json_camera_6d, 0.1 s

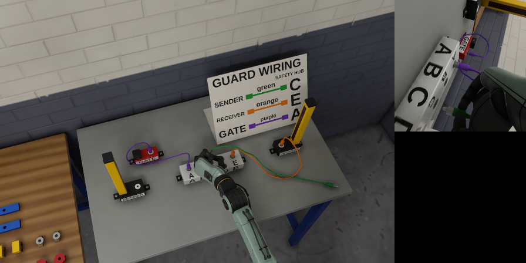R 54 89 1459, 21 -58 79, -98 -18 12, 1, tips 22 41 128, 25 68 131, 8 54 75, -13 52 68. Base. Camera 1376, -1 -53 -85
{"arm": {"position": [0.054, 0.089, 1.459], "rotation": [-0.074, 0.797, 0.600, -0.976, -0.183, 0.123], "gripper": 0.001, "thumb": [0.022, 0.041, 0.128], "index": [0.025, 0.068, 0.131], "middle": [0.008, 0.054, 0.075], "ring": [-0.013, 0.052, 0.068]}, "base": [0.000, 0.000, 0.000]}

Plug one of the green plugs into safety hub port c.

{"arm": {"position": [0.054, 0.092, 1.462], "rotation": [-0.114, 0.797, 0.593, -0.975, -0.205, 0.088], "gripper": 0.000, "thumb": [0.024, 0.053, 0.123], "index": [0.027, 0.056, 0.124], "middle": [0.008, 0.054, 0.075], "ring": [-0.013, 0.052, 0.068]}, "base": [0.000, 0.000, 0.000]}
